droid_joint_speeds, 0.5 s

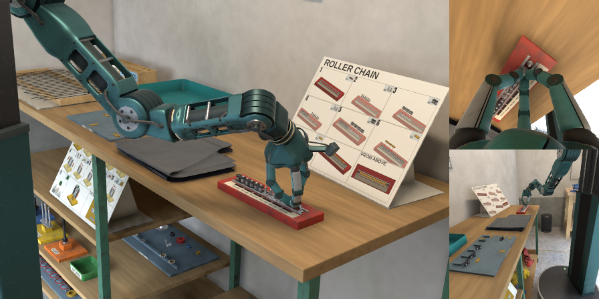R joints 84 41 66 45 -82 118, 240 -549 45, 18 -8 -98, -93 31 -19, 3, tips 0 -10 153, 9 5 152, -8 5 152. Torso joints 655. Base. Camera -834 -966 551, 83 45 -33, 49 -87 3

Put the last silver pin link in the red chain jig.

[-0.01, 0.01, -0.03, -0.05, -0.01, 0.01, 1.00, 0.000, 0.000, 0.000, 0.000, 0.000, 0.000, 0.000, 0.000, 0.000, 0.000, 0.000, 0.000, 0.000]
